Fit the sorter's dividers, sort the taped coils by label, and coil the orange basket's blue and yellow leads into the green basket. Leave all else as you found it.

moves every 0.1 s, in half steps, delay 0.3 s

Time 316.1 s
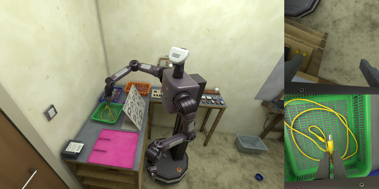C536 R410720509477597498407479531006e484627550 L518747356500600500520500402110e591708406

R468446585511492515500
R465464581514486513500
R471512539516474503500e491498486
R481558492515464495500e470510459
R491578457511466494500
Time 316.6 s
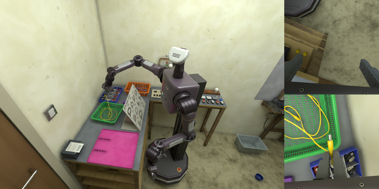C536 R402704531464593504410465526006e492622560 L518747357500600500520500402110e591708406

R499582438507474495500
R504578433502478498500
R506574434500480500500
R505568438500480500500
R504564440500480498500
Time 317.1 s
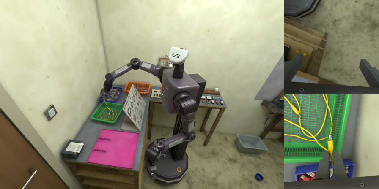C536 R399725521468595502405468496006e484628549 L518747356500600500520500402110e591708406

R508558444501480494500
R513554448504480493500
R520548451503476495500
R527540457503476495500
R523528466503482495500
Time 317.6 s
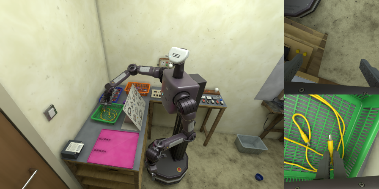C536 R400743505472596498407472477006e478638536 L518747357500600500520500402110e591708406

R517518475503488496500
R509508488
hold
hold
hold
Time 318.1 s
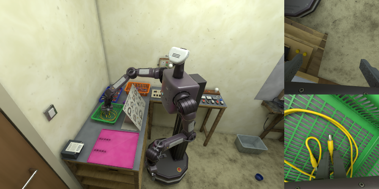C536 R405750496476597496410476463006e477642530 L518747356500600500520500402110e591708406

hold
R504498501500500500510
hold
hold
hold
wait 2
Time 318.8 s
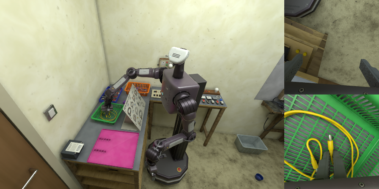C536 R405750496476597496410476463015e477642530 L518747357500600500520500402110e591708406

R502494500
R502482500
R502466500
R502438500
R503416505500502500500
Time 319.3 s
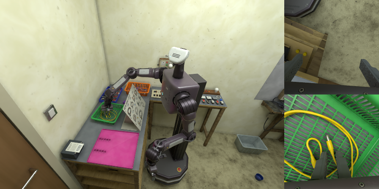C536 R405749496476597496410476463016e477641531 L518747356500600500520500402110e591708406

R509406526496514497500
R518412553493530494500
R526434581489546492500
R531460596486560489494
R529478594486566489500
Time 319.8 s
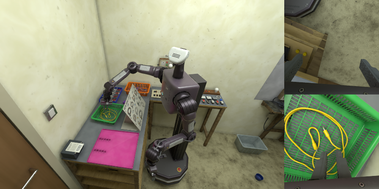C536 R407726504477597496405477479016e480628541 L518747356500600500520500402110e591708406

R525486585488568491500
R523492576488568491500
R522496572488568491500
R520498570489568494500
R518500569489568494500
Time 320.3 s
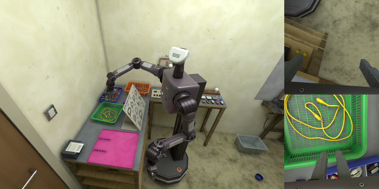C536 R414721527483599496408486537010e490628558 L518747357500600500520500402110e591708406

R517502565489568494500e518508522
R518502563489568494500e518502520
R518500559489568496500
R518498559491570496500
R521500555491570496500
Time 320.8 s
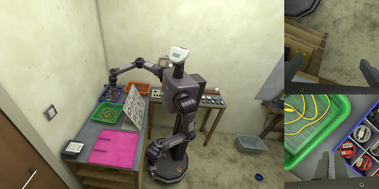C536 R418722546487599494451498587010e496630567 L518747357500600500520500402110e591708406

R523502554489570496500
R528502553489568494500
R530500553491568494500
R530500551491570496500
R533502548491570496500
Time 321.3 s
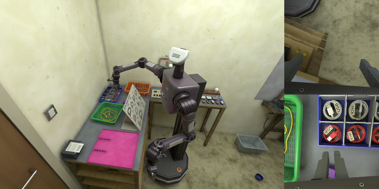C536 R424722562487599493516509598010e504633574 L518747357500600500520500402110e591708406

R535500548491568496500
R535500548491568496500
R537502549491570494500
R539502547491570494500
R539500547491570496500
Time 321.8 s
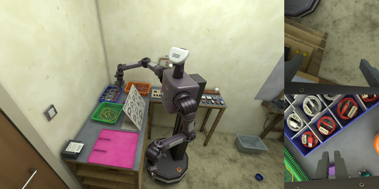C536 R433723576486599492574515565010e514636580 L518747357500600500520500402110e590708406

R541500549493570496500
R547500549493568496500
R554500544491568496500
R561500539491570496500
R566498536493570496500
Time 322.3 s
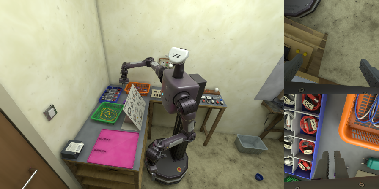C536 R444724590486599493599514503010e525636585 L518747357500600500520500402110e590708406

R573496534494570499500
R577496532494570499500
R583496534492570498500e576506508 Le498498498
R586496538492570500500e579512504
R589498545494568501500e578506500
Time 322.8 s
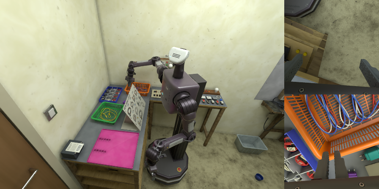C536 R463724601484599496579510439010e543635590 L518747357500600500520500402110e590708405

R597500553495568497500e575506491
R600504558495568495500e566500489
R604512558495564493500e551488492
R603530556497556487500
R591548545496544481500
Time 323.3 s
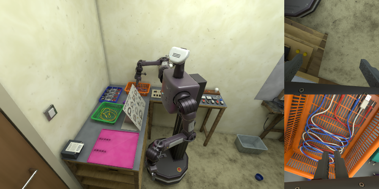C536 R488724615485599501523504403010e565637588 L518747357500600500520500402110e590707406

R556570524495528483500
R520580504497514487500
R505564497
R502540498
R502516498
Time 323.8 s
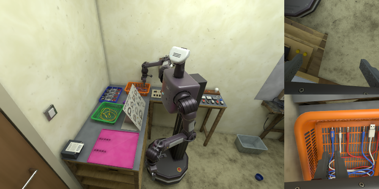C536 R507740624499600500487500401010e563637589 L518747357500600500520500402110e590707406

hold
R503498496500500500500
hold
R500500498
R500508498e498512500
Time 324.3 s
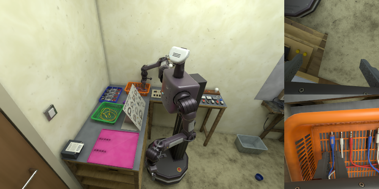C536 R507746624500600500487500401010e560637589 L518747357500600500520500402110e590707406

R501516496e491512502
R501522496
R500522498
R500518498
R502512498
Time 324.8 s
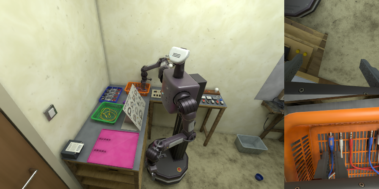C536 R507750624500600500487500401010e559639589 L518747357500600500520500402110e590708405

hold
hold
R502498498500500500490
hold
hold
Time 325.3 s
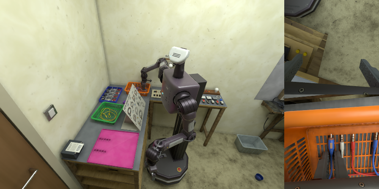C536 R507753624500600500487500401010e557639589 L518747357500600500520500402110e590708406

hold
hold
hold
hold
hold
R502484498504500503500
